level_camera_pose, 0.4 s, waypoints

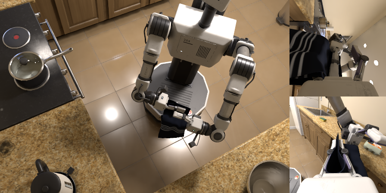R 274 1204 495, 95 9 -30, -26 -29 -92, 2. L 223 1191 446, -95 -9 29, 8 -100 -3, 76. Camera 2317, 7 91 42, 100 -8 0
R568801374595509470474471408002 L556798361405491529508400497076

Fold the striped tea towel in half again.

R569802376595508470474469408000
